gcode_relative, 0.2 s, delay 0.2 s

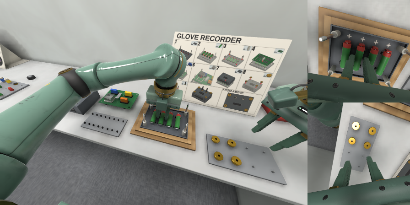R 430 -218 943, 0 0 -100, 87 50 0, 38. L 490 57 862, 0 0 -100, 0 -100 0, 21. Base. Camera 237 22 1184, 68 19 -70, 27 -96 0

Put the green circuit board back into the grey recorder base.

T2 G91 G1 X0.4 Y2.0 Z27.7 A-0.1 B0.4 C0.0 S26.5
